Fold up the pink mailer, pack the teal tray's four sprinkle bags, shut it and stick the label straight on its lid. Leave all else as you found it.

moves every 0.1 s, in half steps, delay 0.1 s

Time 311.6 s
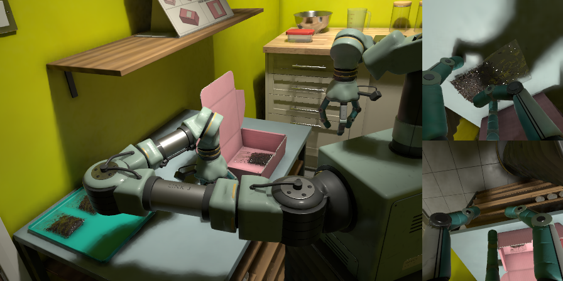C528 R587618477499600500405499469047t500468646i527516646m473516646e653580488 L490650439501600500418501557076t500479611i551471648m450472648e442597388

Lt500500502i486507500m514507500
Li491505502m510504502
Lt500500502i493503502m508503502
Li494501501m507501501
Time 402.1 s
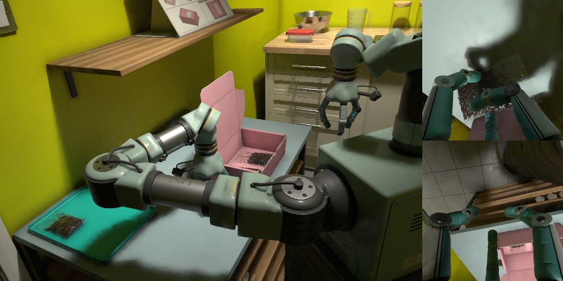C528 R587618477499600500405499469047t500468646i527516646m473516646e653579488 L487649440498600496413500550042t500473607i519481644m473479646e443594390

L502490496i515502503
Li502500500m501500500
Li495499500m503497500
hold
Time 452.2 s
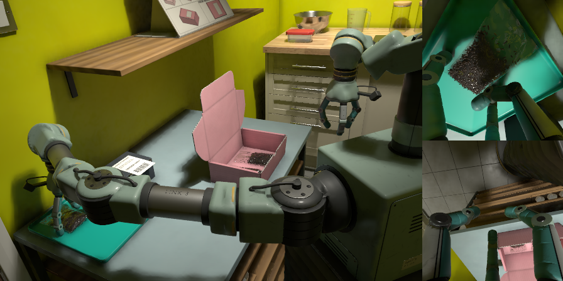C528 R587618477499600500405499469047t500468646i527516646m473516646e653580488 L392649435501600501427500568069t500477606i567462647m478485646e441598383

L529462486504500507500
L550456474505498508500t500500501m502507500
L570462464504498507500m502507499
L593474459503498505500t500499502m502507499
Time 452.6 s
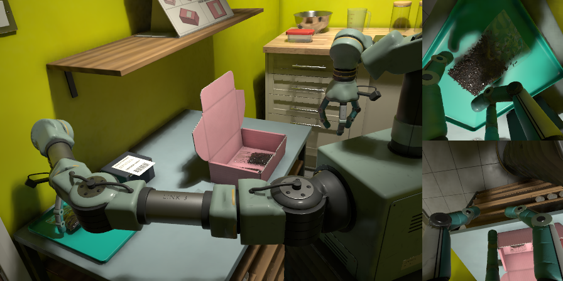C528 R587618477500600500405499469047t500468646i527516646m473516646e654580488 L396645433498600503427496568069t500477605i566463647m476484647e440597374

L606482457502496503500t500499502m501501500
L619490459t500500501m500498500
L624492460503496501500
L625492461t500501500
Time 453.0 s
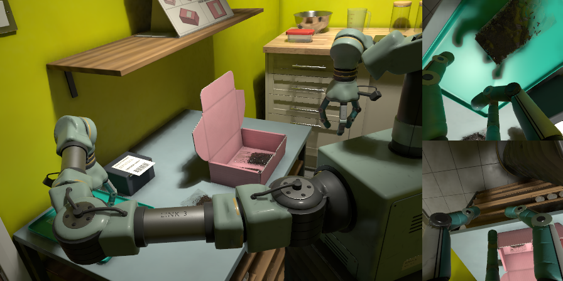C528 R587618477499600500405499469047t500468646i527516646m473516646e654580488 L417641425494600505426492567066t500477608i565463648m477488647e440599354

L617492464502498499500
L601496472499498498500t500501499
L583498481t500500499
L573498484t500500498
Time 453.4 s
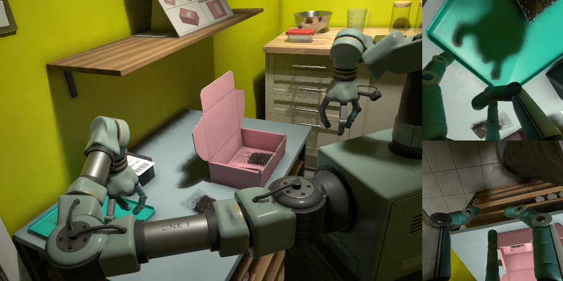C528 R587618476499600500405499469047t500468646i527516646m473516646e653580488 L436640419493600506425491565066t500478607i565463648m477487646e441599347

L573498484
L588500478
L605504477499500496500
L602512481498500494500t500499501
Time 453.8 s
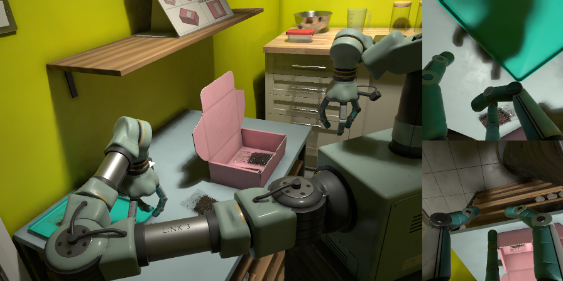C528 R587618477500600500405499469047t500468646i527516646m473516646e653580488 L451641415494600506425492565066t500478605i565463648m477487646e442599345

L587520487496500491500
L557536492493500490500t500499502
L533546495493502490500
L515538497495502492500
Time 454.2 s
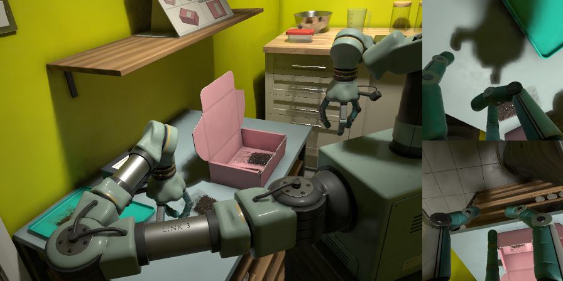C528 R587618477499600500405499469047t500468646i527516646m473516646e653580488 L464645413498600504424496565067t500477607i565463648m477487646e441599346

Lt500501500
hold
hold
Lt500500499
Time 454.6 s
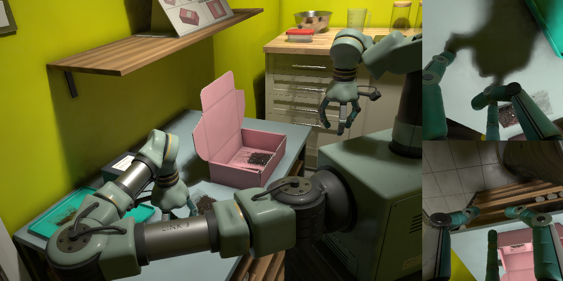C528 R587618477499600500405499469047t500468646i527516646m473516646e653580488 L466650413501600501425500566066t500477607i565463648m477487646e441600347

hold
Lt500500498
L500496500t500500499
hold
L501498502t500500501
hold
Lt500500502
